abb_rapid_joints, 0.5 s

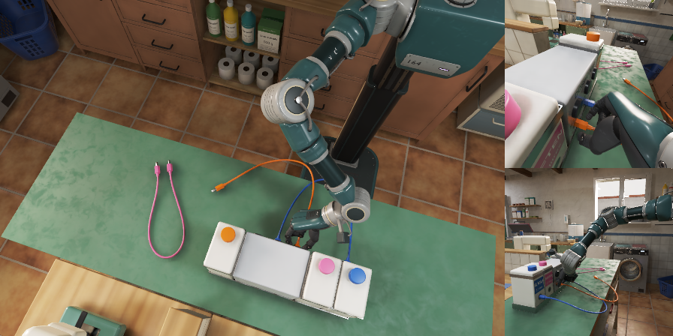R joints 86 27 -123 91 -131 86 0, 604 -177 948, 49 0 -87, -1 -100 0, 16, tips 17 25 124, 15 68 126, 7 45 65, -10 42 58, -22 41 53. Torso joints 828. Base. Camera 815 -252 1945, -37 -11 -92, -30 96 0
MoveAbsJ [86.0,26.6,-122.9,90.6,-131.4,86.3,-0.2], vmax, fine, tool0;
g_MoveTo 16.3;
Set_thumb [17.0,25.2,124.2];
Set_index [15.2,67.9,125.6];
Set_middle [6.8,45.0,65.1];
Set_ring [-10.0,41.7,58.4];
Set_little [-21.8,40.7,52.5];
Set_torso [828.2];
Set_base [0.0,0.0,0.0];

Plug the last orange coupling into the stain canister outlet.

MoveAbsJ [89.9,31.0,-121.9,97.9,-129.3,90.9,1.8], vmax, fine, tool0;
g_MoveTo 15.3;
Set_thumb [15.2,25.3,124.2];
Set_index [15.2,67.9,125.5];
Set_middle [6.1,43.8,74.1];
Set_ring [-9.9,40.5,65.9];
Set_little [-20.9,39.7,58.5];
Set_base [0.1,0.0,0.0];
